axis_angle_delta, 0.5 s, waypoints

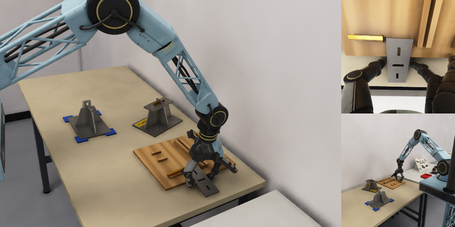R 785 -100 844, 1 5 -100, 99 13 2, 67, tips 0 -46 176, 30 124 157, 0 44 178, -30 125 157. Camera 269 -901 1614, 37 79 -48, 92 -39 6

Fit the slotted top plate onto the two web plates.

position: 0.1 -0.2 -0.3; rotation: 0.82 0.53 -0.22 0.3; gripper: 4.7; thumb: 0.0 0.7 0.0; index: 0.0 -0.1 0.1; middle: 0.0 -1.1 -0.1; ring: 0.0 -0.2 0.1
